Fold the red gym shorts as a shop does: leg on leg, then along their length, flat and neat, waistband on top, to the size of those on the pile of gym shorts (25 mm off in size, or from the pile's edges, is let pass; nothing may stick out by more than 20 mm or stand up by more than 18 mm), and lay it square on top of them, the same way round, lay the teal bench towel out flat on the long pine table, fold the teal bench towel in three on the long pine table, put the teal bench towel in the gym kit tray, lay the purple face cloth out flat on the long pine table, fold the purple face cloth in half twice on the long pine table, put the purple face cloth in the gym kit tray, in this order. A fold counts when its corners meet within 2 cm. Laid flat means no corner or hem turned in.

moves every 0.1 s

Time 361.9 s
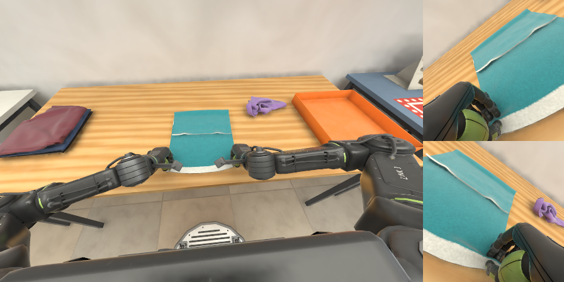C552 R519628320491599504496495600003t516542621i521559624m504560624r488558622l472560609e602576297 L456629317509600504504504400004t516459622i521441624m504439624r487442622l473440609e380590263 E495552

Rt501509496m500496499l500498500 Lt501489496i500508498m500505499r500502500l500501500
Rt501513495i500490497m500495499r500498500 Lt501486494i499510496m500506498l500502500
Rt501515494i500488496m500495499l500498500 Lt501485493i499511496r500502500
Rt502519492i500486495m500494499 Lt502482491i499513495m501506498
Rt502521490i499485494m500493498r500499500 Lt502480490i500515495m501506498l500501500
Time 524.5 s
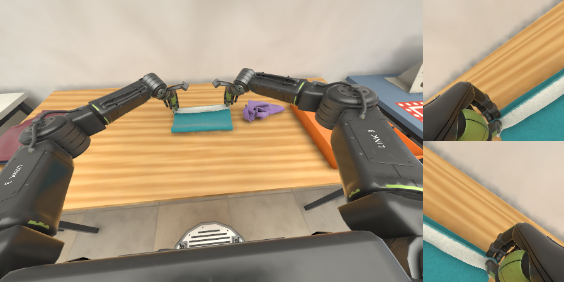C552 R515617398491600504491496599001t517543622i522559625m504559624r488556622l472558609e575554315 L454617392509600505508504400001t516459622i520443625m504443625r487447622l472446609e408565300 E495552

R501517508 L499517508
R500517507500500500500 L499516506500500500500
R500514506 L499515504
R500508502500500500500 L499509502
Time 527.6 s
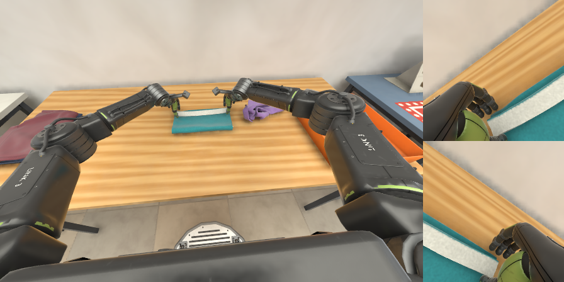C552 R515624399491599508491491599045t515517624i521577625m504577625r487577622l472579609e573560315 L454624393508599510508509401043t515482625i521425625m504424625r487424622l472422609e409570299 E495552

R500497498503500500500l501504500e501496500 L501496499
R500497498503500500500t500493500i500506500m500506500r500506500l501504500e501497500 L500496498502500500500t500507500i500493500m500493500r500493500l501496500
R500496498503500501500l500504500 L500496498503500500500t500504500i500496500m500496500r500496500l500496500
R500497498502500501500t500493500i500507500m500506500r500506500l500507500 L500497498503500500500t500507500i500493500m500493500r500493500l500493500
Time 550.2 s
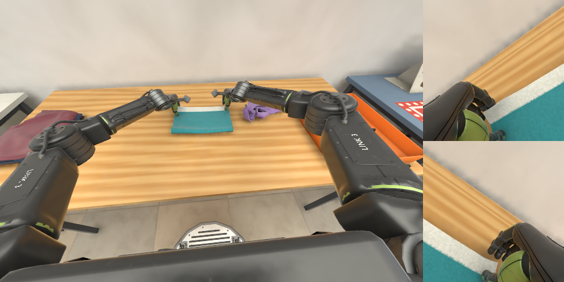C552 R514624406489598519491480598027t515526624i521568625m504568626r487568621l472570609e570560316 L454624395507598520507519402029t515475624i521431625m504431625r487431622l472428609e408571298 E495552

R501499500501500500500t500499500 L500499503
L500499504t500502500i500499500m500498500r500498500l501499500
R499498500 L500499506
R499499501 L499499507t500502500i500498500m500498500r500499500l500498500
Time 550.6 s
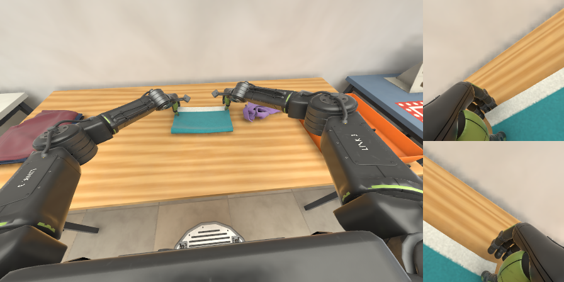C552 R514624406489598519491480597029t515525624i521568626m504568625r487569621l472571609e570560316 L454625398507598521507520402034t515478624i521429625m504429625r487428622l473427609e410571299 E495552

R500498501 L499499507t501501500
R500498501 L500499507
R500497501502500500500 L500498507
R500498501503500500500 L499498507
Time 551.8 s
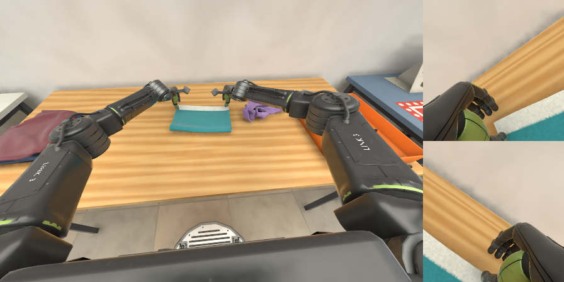C552 R513619408489596526491473596029t515525624i521568626m504568625r487569621l472571609e571560315 L453620406507598521507520402036t516479624i521428625m504428625r487428622l472425609e417569303 E495552

R500489499 L500487499
hold
hold
hold
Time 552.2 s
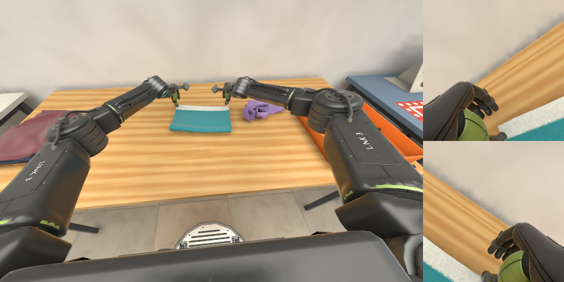C552 R513617409489596526491473596029t515525624i521568626m504568625r487569621l472571609e571558316 L453617406507598521507520402036t516479624i521428625m504428625r487428622l472425609e417567303 E495552

R508489495498497501500t500498500i500503500m500503500r500502500l501503500 L492491495499504499500m500499500r500499500l500499500
R518480492495494502500t500495500i500506500m500506500r500505500l501506500 L483482491497508497500t499502500i500498500m500498500r500498500l500498500
R525475489493492503500t500495500 L476478488495510496500
R526478486492490503500t500496500r500504500 L474481485494512496500m500498500r500498500l500498500
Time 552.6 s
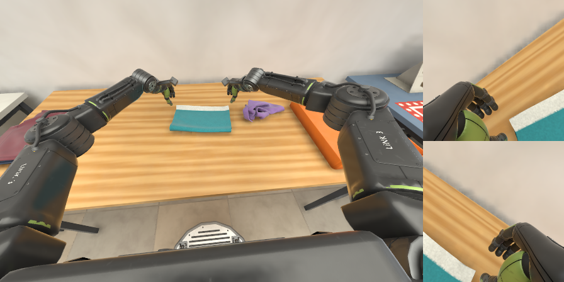C552 R521610405485597517483480597038t515521624i521574626m504574625r487574621l473576609e579554313 L446611403513598514496515401039t515480624i521426625m504426625r487426622l472424609e410565301 E495552

R529483484492489503500e526491490 L472486483494514496500t500501500
R531488482491487503500t500498500i500501500m500501500r500502500l500501500 L470491481494515496500t500501500i500499500r500498500
R532491480491486503500r500501500 L470495479493515496500r500499500
R531493479492486503500t500498500i500501500m500501500r500501500l500502500 L470495478493515496500t500501500i500499500m500499500r500499500l500499500
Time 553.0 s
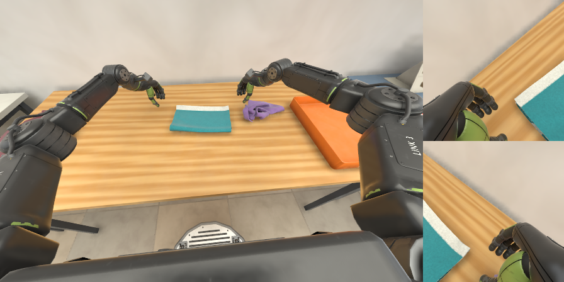C552 R534605397479598502466491593041t515519624i521575626m504575625r487576621l473577609e590552308 L433608394521598502476507403041t515481624i521425625m504425625r487424622l472423609e401565296 E495552

R529495478493486503500 L472495478494514496500
R527496478493487502500i500501500m500501500r500501500 L474497478495513496500t500501500i500499500r500499500
R524497479493489502500 L478499479495512497500
R519498483494491502500 L481499482496510498500
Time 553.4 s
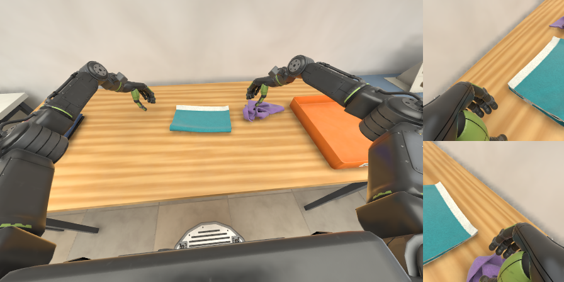C552 R545604389476596488450499587043t515518624i521576626m504576625r487577621l473579609e598555304 L423607386525596490459501409043t515482624i521424625m504424625r487423622l472422609e398565294 E495552

R512499490 L489498489497506499500
hold
R500499498 L501499498
hold
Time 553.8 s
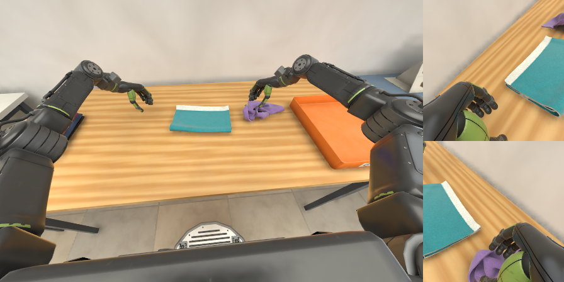C552 R547604387476596485448500585043t515518624i521576626m504576625r487577621l473579609e599556302 L421606384525596488455500410043t515482624i521424625m504424625r487423622l472422609e398564294 E495552

hold
R488499503500503499500 L512499505501496501500e503497502
R475501508501507497500e485494512 L525500511501493503500
R467503511501509496500e480490514 L533501514501492504500
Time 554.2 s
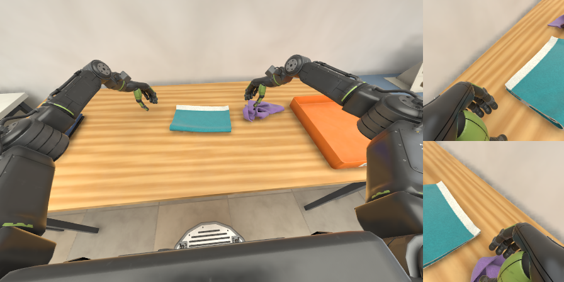C552 R541605390478597488453501588043t515518624i521576626m504576625r487577621l473579609e596554305 L428607387523597490461499408043t515482624i521424625m504424625r487423622l472422609e399563295 E495552

R467504511501511496500 L534502515501490504500
R466506510502512496500 L535503514501489504500
R466507510502512496500 L535504514502489504500
R468509509502513495500 L532506512502488505500
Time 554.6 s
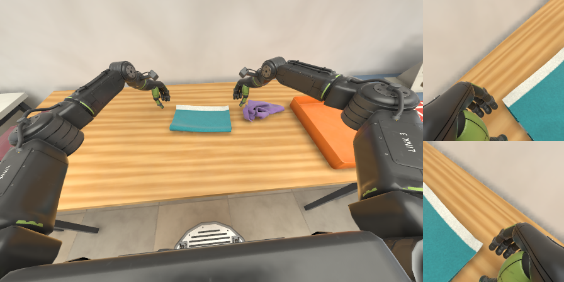C552 R526608394482598493469502595043t515518624i521576626m504576625r487577621l473579609e587551310 L442609394518598494477499403043t515482624i521424625m504424625r487423622l472422609e406562299 E495552

R471511508502514495500 L529508510502487505500
R476514504502513495500 L524510507502488505500
R481516502502512495500 L520513504502489505500
R485521500501509496500 L516519501501491504500
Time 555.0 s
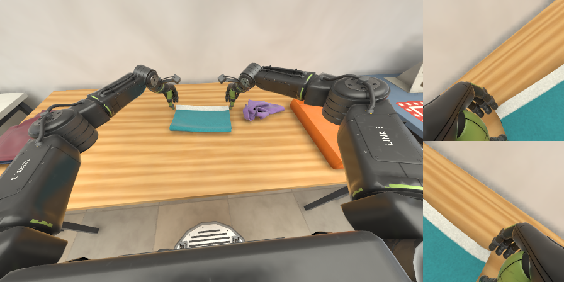C552 R517615397489599498487500599043t515518624i521576626m504576625r487577621l473579609e576550314 L452615397511599499494500400043t515482624i521424625m504424625r487423622l472422609e413563302 E495552

R488525499501507497500 L512524499500494503500
R493524499501505498500e484508505 L507523499500496502500
R497517500e488507503 L504517500501497501500e510506503
R499511500500501499500 L500514500e508503502
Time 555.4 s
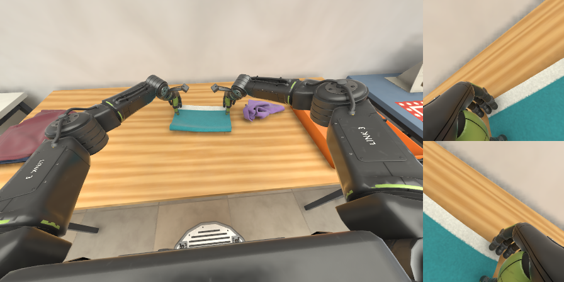C552 R514624397491600499493500600043t515518624i521576626m504576625r487577621l473579609e570553316 L455624398509600500500500400043t515482624i521424625m504424625r487423622l472422609e418566303 E495552

R499509500 L500510500e508504502
R500508500 L500509500
R500505500 L499506500
R500503499 Lm499499500
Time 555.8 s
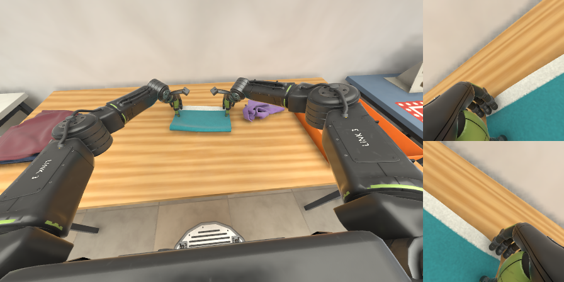C552 R514627398492600499493500600044t515517624i521576626m504576625r487577621l473579609e568555317 L455627399509600501500501400043t515483624i521425625m504425625r487423622l472422609e419567304 E495552

R500502499 L499503499
Lm499498501
Lt501500500m500497501
Li500498501
Rm501501501 L499503499499500501500
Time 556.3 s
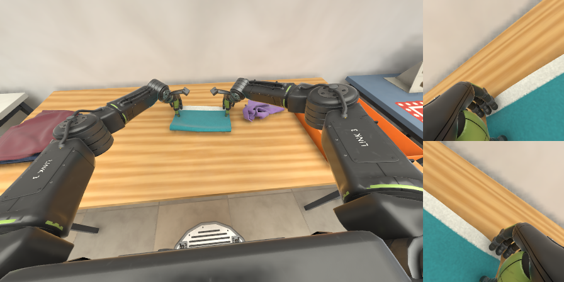C552 R514627398492600499493500600044t515517624i521576626m504576625r487577621l473579609e568555317 L455627399509600501499501400043t515483624i521425625m504425625r487423622l472422609e420568304 E495552

Ri499501500 Lm500496502
Li500498500
Li500497500
Ri500500499m500501500 Lm499496501
R500500499 L499501498t501499501m499495501
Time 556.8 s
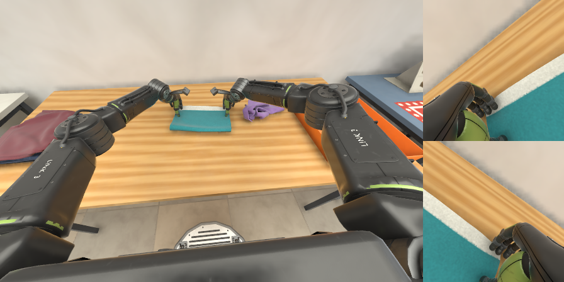C552 R514627398492600499493500600044t515517624i521576625m505576625r487577621l473579609e568555317 L455627399509600500499500400043t515483624i521424625m504425625r487423622l472422609e420567305 E495552

R500491499 L499493498
R500482498 L499484499
R499478497501500500500m499501500 L500479497501501500500i501498500
R498478493503500500500i500500501m499500500 L501478493503502500500i500501500m500501500
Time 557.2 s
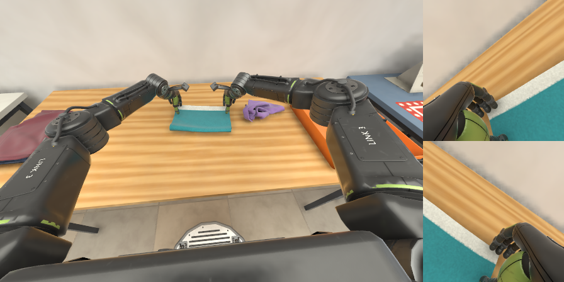C552 R514621397492600500493499600044t515517624i521576625m504577625r487577621l473579609e569552316 L455621398508600501498501400046t516482625i521422626m503420626r487423622l472422609e418565303 E495552

R494481483504500500500 L502480484504503500500t499500499m501503499
R490484473505500500500m500499500 L505482475505504500500
R487487464506500500500 L507485466506505500500
R488490459506500499500e514488494 L508489460506506500500t500501500m500501500e466496482
